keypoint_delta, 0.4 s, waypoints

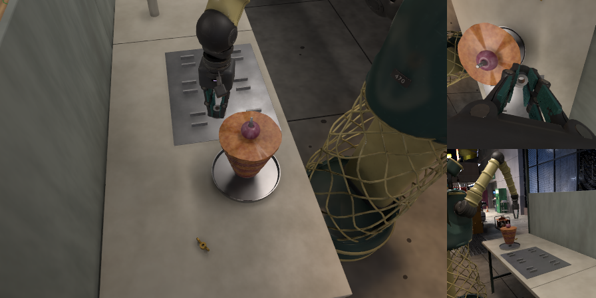R -17 618 576, -1 100 0, -99 -1 17, 19. Base. Camera 966, 0 82 58, 100 0 0

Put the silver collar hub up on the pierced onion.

R579508496484499506521500494 B500500500
